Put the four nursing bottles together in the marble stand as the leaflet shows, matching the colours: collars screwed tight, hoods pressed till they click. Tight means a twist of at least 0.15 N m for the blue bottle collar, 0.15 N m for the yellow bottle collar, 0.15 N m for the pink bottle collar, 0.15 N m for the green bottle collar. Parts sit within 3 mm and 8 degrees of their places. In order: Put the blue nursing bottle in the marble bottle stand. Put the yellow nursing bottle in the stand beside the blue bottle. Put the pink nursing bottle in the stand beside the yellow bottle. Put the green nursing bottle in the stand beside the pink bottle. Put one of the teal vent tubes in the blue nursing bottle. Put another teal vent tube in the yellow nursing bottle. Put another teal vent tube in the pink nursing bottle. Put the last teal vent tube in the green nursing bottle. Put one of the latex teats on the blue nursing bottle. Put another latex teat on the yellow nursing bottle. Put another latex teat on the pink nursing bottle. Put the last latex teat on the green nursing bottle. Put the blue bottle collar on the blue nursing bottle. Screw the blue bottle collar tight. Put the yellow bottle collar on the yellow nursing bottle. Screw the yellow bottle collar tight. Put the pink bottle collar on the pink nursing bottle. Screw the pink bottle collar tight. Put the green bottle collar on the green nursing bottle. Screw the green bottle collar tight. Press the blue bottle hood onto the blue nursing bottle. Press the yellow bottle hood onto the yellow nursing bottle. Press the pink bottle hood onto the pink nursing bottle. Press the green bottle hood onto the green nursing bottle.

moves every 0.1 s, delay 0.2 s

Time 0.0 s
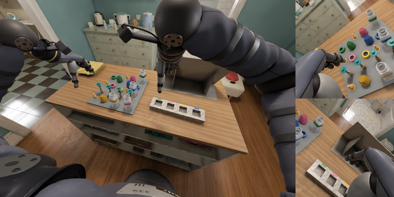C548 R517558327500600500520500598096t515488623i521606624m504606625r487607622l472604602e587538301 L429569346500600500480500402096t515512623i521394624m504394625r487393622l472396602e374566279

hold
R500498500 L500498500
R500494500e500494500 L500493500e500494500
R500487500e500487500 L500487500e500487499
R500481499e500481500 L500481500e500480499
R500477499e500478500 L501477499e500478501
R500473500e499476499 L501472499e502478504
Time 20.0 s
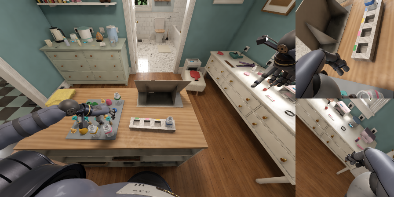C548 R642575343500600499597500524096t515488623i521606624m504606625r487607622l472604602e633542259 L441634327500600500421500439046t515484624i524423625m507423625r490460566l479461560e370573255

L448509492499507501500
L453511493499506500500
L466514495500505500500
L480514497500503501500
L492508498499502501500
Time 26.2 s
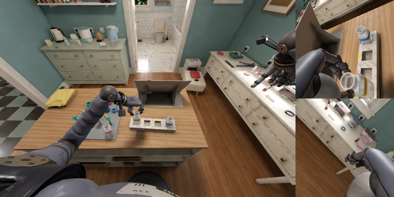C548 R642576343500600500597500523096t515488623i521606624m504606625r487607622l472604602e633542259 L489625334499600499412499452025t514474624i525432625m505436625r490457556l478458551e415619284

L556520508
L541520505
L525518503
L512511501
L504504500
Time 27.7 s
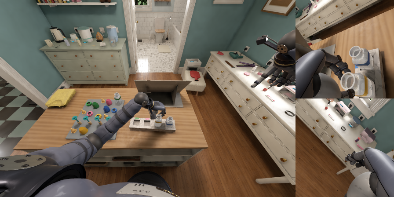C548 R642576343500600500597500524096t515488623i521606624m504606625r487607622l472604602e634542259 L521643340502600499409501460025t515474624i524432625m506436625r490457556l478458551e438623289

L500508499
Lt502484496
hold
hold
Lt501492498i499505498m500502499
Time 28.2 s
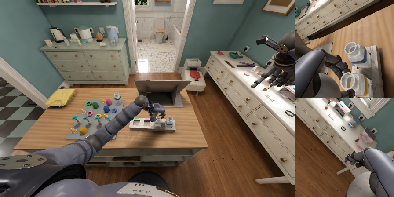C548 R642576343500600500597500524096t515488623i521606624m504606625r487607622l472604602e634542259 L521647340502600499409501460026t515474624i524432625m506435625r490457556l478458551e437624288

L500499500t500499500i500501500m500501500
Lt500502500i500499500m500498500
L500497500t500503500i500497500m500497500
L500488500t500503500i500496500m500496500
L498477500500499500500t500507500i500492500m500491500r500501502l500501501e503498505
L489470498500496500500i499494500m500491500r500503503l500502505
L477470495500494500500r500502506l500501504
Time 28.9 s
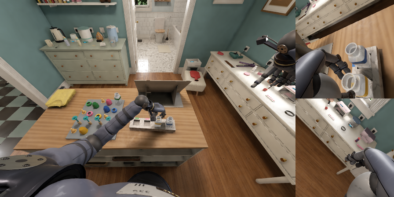C548 R642576343500600500597500523096t515488623i521606624m504606625r487607622l472604602e633542259 L521645340502600499409501460032t514477624i525429625m506432625r490457556l478458551e437623288

L463476493500492500500r500501504l501502504
L454485491500492500500r500500503l501501504
L450492489499492501500r500500502l501501504
L449496489499491501500r500500502
L449499490500491501500r500500502
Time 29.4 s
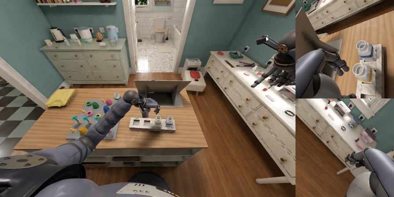C548 R642576343500600500597500524096t515488623i521606624m504606625r487607622l472604602e633542259 L507632337502600500414502449046t514483624i524423625m506423625r490460562l479461556e428622286

L449501490500492501500r500500502l500500501e461494468
L448502489500492500500r500500502e462492465
L448504490500492500500e462488463
L449505490499492501500e464485463
L449505490499492501500e468483461
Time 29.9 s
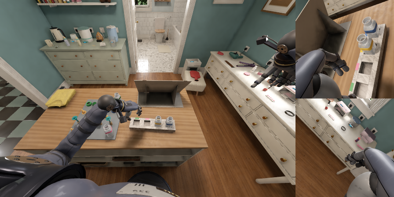C548 R642576343500600500597500524096t515488623i521606624m504606625r487607622l472604602e633542259 L479631331502600500423501436046t514484624i524423625m506423625r490460565l479461559e406620270

L449506490500491501500e473483457
L450507490500491501500e479484456
L452509490500492501500e486486457
L455512491500493501500e493490460
L466515493500494501500e499495469
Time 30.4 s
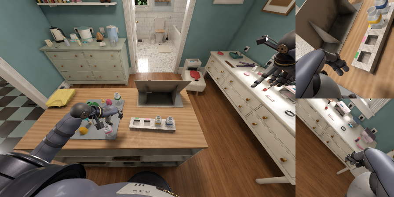C548 R642576343500600499597500524096t515488623i521606624m504606625r487607622l472604602e633542259 L452634326501600500434501425046t514484624i524423625m506423625r490460565l479461559e391611248

L480516496500495501500
L491510499
L498504500
hold
hold
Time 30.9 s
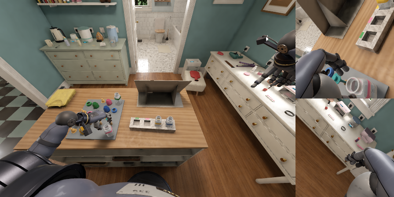C548 R642575343500600500597500523096t515488623i521606624m504606625r487607622l472604602e634542259 L437641323501600501442501419046t514484624i524423625m506423625r490460565l479461559e390609233

L500507499499500500500
L500515499
L500516500
L500512500
L500507500
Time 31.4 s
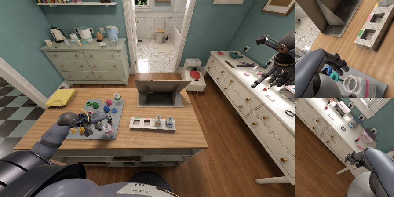C548 R642575343500600500597500523096t515488623i521606624m504606625r487607622l472604602e634542259 L437644323500600500442500419046t514484624i524423625m506423625r490460565l479461559e390609233

hold
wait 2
Lt501495500i500505500m500504500
hold
Lm500504500
Lt500496500i500504500m500504500
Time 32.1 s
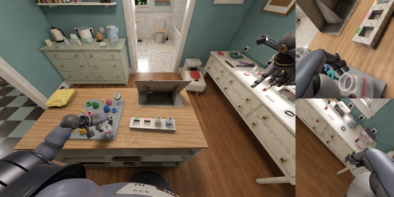C548 R642575343500600500597500524096t515488623i521606624m504606625r487607622l472604602e633542259 L437647323500600500442500419045t515483624i524423625m506424625r490460565l479461559e391610232

Lt500496500i500504500m500504500
Lt500496500i500504500m500504500
Lt500496500i500504500m500504500
Lt500501500i500504500m500504500
Lt500495499i500502500m500501500
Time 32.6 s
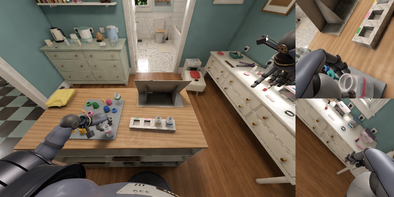C548 R642575343500600500597500524096t515488623i521606624m504606625r487607622l472604602e633542259 L437647323500600500442500419031t515477625i524431625m506431625r490460565l479461559e391610232

Lt501485496i499505498m500504498r500500498l500499498
Lt502475493i499508498m500508497r500500497l501500497
Lt502476493i499510497m500510496
Lt502477493i499512497m500512496r500500497l501499497
L501494500r500500497l501500497
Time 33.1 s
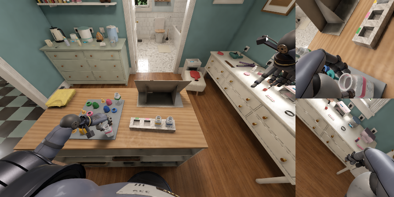C548 R642575343500600500597500524096t515488623i521606624m504606625r487607622l472604602e633542259 L437647323500600500442500419028t515474624i524432625m506431625r490460563l479461557e391610232

L502484500500501500500
L510478502500503500500r500500497l500500498
L523478506500505500500
L536481510500507500500
L545485513500508500500r499499498l500499498
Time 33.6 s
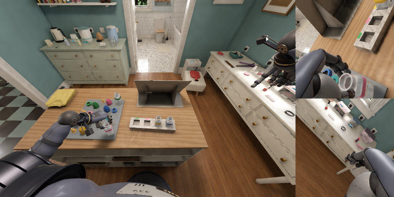C548 R642575343500600500597500524096t515488623i521606624m504606625r487607622l472604602e634542260 L440641324500600500439500421027t515474624i524432625m506432625r491460559l479461554e390609235

L549489513500509500500e515514548
Re500497499 L550491513500509500500e523516547
L551493513500509499500e529516546
L551494513500509499500r500499499l500499499e533514543
L551496513500508500500e537513540
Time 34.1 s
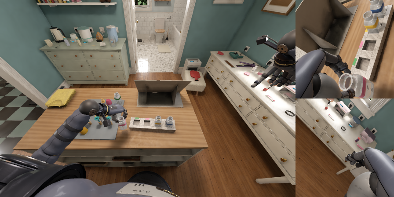C548 R642575343500600499597500524096t515488623i521606624m504606625r487607622l472604602e633542259 L464634330500600500428499431027t515474624i524432625m506432625r490459557l479459552e395614258

L551497513500508500500e539510537
L550500513500509499500t503477493r500498499e539508532
L549503513500509499500
L540508510500507499500
L526513506501505499500
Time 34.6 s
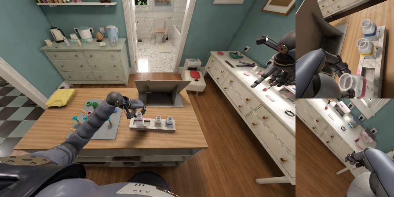C548 R642576343500600499597500523096t515488623i521606624m504606625r487607622l472604602e633541259 L492633337500600499417499444027t515474624i524432625m506432625r490457556l478458551e414620279

L513513503501503499500
hold
hold
hold
hold
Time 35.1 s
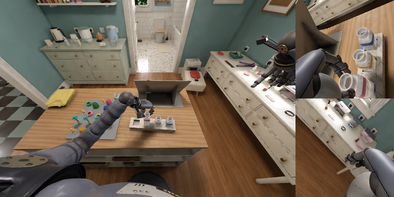C548 R642576343500600500597500524096t515488623i521606624m504606625r487607622l472604602e633541259 L502638340500600499414500449027t516474624i524432625m506432625r490457556l478458551e424622285

L500503500501500500500
L499507500501501500500
L499509500
L499509500501500500500
L500511500
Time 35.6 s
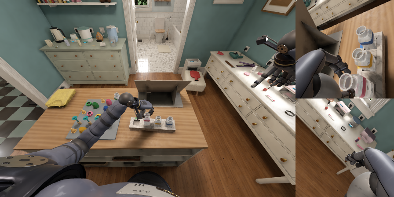C548 R642576343500600500597500524096t515488623i521606624m504606625r487607622l472604602e633541259 L502640340500600500413500450027t516474624i524432625m506432625r490457556l478458551e423622284

L500512499
L500513499
L500513500
L500508500
hold
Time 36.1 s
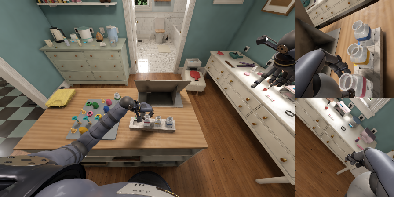C548 R642576343500600500597500524096t515488623i521606624m504606625r487607622l472604602e633541259 L502646340500600501413501450027t516474624i524432625m506432625r490457556l478458551e423623281

L500500500
hold
Lt502483495i498509498m500509497
Lt501494499i499503499m500503499
Lt500501500i500499500m500499500
L500499500t500502500i500498500m500498500
Lt500503500i500497500m500497500
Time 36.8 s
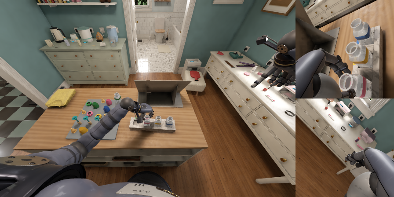C548 R642576343500600500597500524096t515488623i521606624m504606625r487607622l472604602e633541259 L502648340500600501414501450028t516475624i524432625m506432625r490457556l478458551e423624280

Lt500504500i500496500m500496500
Lt500507500i500493500m500493500r500502504l500501504
Lt499506500l500501503
Lr500502507l501502506
Ll500500503
Lr500500502l500500503
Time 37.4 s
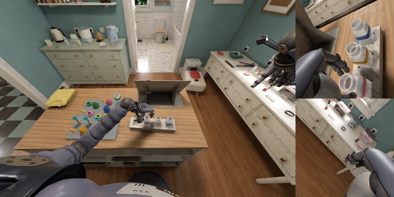C548 R642576343500600500597500524096t515488623i521606624m504606625r487607622l472604602e633541259 L502647340500600501414501450043t516482624i524424625m506424625r490458559l478459553e423624280

Lr500500502l500500502
L500498500r500500502
L499489500
L498478501500499500500r500500502l500500501
L492470507500496500500
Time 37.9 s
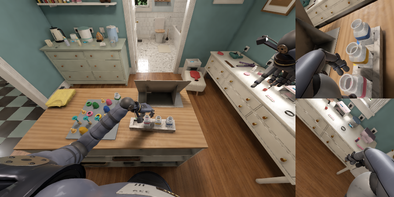C548 R642576343500600500597500524096t515488623i521606624m504606625r487607622l472604602e633541259 L502647340500600501413501450046t515484624i524423625m506423625r490459564l478460558e423624280

L484469514499494500500r500501501
L473476523499493500500
L465484530500492500500l501501501
L461491533500492500500e487491506
L461495534500492500500
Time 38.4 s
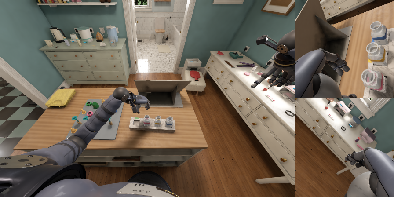C548 R642576343500600500597500524096t515488623i521606624m504606625r487607622l472604602e633541259 L493633348500600501419500442046t515484624i524423625m506423625r490460566l478460559e420620286

L461499534500492500500
L461501534500491500500
L461502534500492500500
L461503534500492500500
L461504534500492500500
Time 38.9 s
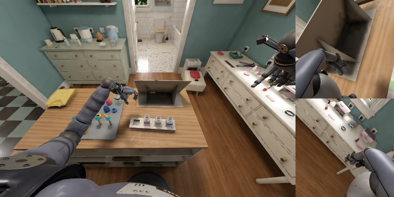C548 R642575343500600500597500524096t515488623i521606624m504606625r487607622l472604602e633541259 L472631366500600500429501430046t515484624i524423625m506423625r490460566l479461560e414614289

L461505534500492501500
L461505534500491501500
L461506533500491500500
L463509532501492500500
L466512530501493500500
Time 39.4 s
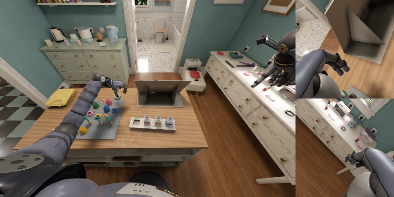C548 R642575343500600500597500524096t515488623i521606624m504606625r487607622l472604602e633541259 L451634384500600499440499420046t515484624i524423625m506423625r490460566l479461560e411609294

L475514522500494500500
L485515513500495501500
L494510505
hold
L500500499501500500500
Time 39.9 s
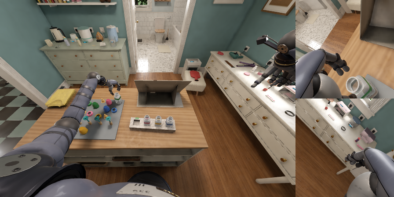C548 R642575343500600500597500524096t515488623i521606624m504606625r487607622l472604602e634541259 L437641396500600499449499414046t515484624i524423625m506423625r490460566l479461560e412604300

hold
L500501500
L500507501
L501514500
L501516499
